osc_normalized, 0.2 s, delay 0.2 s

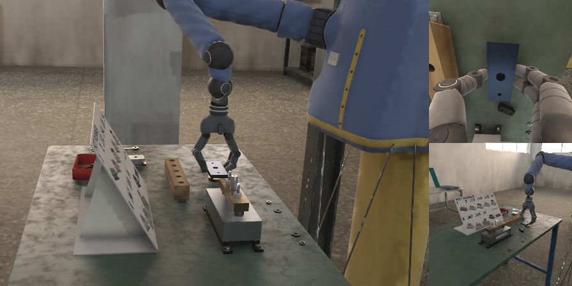R 526 -113 44, 0 0 -100, -98 20 0, 50, tips 0 -36 176, 15 36 178, -15 36 178. Base. Camera 1184 1356 604, -39 -88 -29, -92 39 5

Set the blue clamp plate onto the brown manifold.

[0.014, 0.053, 0.055, 0.000, 0.000, 0.000, 0.54, 0.000, 0.000, 0.000, 0.000, 0.000, 0.000, 0.000, 0.000, 0.000, 0.000, 0.000, 0.000]
